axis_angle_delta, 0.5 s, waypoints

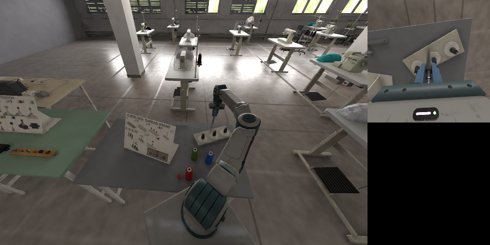R 556 -454 223, 0 0 -100, -54 -84 0, 15. Base. Head -27 44. Camera -3 112 867, 64 -33 -70, -46 -89 0

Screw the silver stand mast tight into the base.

position: 0.0 0.0 0.1; rotation: 0.00 0.00 -1.00 62.6; gripper: 0.0
base: 0.0 0.0 0.0
head: 0.1 0.0
